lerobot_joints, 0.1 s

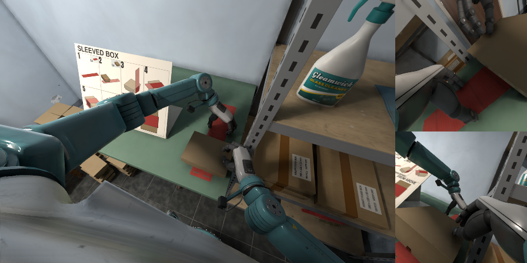R joints 24 25 -69 115 -35 -44 86, 406 54 73, 39 54 -74, 82 17 55, 12, tips 16 35 124, 21 61 125, 4 62 125. L joints 61 21 -59 56 89 -67 -69, 546 116 15, -1 -1 -100, -4 100 -1, 65, tips 15 0 124, 21 -79 125, 4 -81 125. Torso joints 318. Base. Head 25 54. Camera 130 31 564, 53 25 -81, 42 -91 0
{"right_j1.pos": 23.9, "right_j2.pos": 25.1, "right_j3.pos": -69.2, "right_j4.pos": 115.1, "right_j5.pos": -34.7, "right_j6.pos": -44.3, "right_j7.pos": 86.0, "right_grip.pos": 12, "right_thumb_x.pos": 16.3, "right_thumb_y.pos": 34.7, "right_thumb_z.pos": 124.3, "right_index_x.pos": 21.1, "right_index_y.pos": 61.4, "right_index_z.pos": 125.3, "right_middle_x.pos": 4.2, "right_middle_y.pos": 61.6, "right_middle_z.pos": 125.2, "left_j1.pos": 60.7, "left_j2.pos": 21.4, "left_j3.pos": -59.2, "left_j4.pos": 55.8, "left_j5.pos": 89.3, "left_j6.pos": -67.4, "left_j7.pos": -69.4, "left_grip.pos": 68, "left_thumb_x.pos": 15.4, "left_thumb_y.pos": 0.4, "left_thumb_z.pos": 124.4, "left_index_x.pos": 20.6, "left_index_y.pos": -79.0, "left_index_z.pos": 125.1, "left_middle_x.pos": 4.3, "left_middle_y.pos": -80.7, "left_middle_z.pos": 125.1, "t1.pos": 318.2, "forward.pos": 0.0, "left.pos": 0.0, "turn_left.pos": 0.0, "pan.pos": 25.1, "tilt.pos": 53.9}

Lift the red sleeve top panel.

{"right_j1.pos": 23.7, "right_j2.pos": 25.0, "right_j3.pos": -69.2, "right_j4.pos": 114.6, "right_j5.pos": -34.8, "right_j6.pos": -44.2, "right_j7.pos": 86.1, "right_grip.pos": 26, "right_thumb_x.pos": 13.5, "right_thumb_y.pos": 22.4, "right_thumb_z.pos": 126.3, "right_index_x.pos": 21.0, "right_index_y.pos": 61.3, "right_index_z.pos": 125.1, "right_middle_x.pos": 4.2, "right_middle_y.pos": 61.6, "right_middle_z.pos": 124.9, "left_j1.pos": 60.5, "left_j2.pos": 21.8, "left_j3.pos": -59.2, "left_j4.pos": 56.4, "left_j5.pos": 89.1, "left_j6.pos": -67.3, "left_j7.pos": -69.3, "left_grip.pos": 62, "left_thumb_x.pos": 15.4, "left_thumb_y.pos": -8.2, "left_thumb_z.pos": 124.9, "left_index_x.pos": 20.6, "left_index_y.pos": -76.4, "left_index_z.pos": 125.2, "left_middle_x.pos": 4.3, "left_middle_y.pos": -81.1, "left_middle_z.pos": 125.0, "t1.pos": 318.0, "forward.pos": 0.1, "left.pos": -0.1, "turn_left.pos": 0.0, "pan.pos": 25.1, "tilt.pos": 53.9}
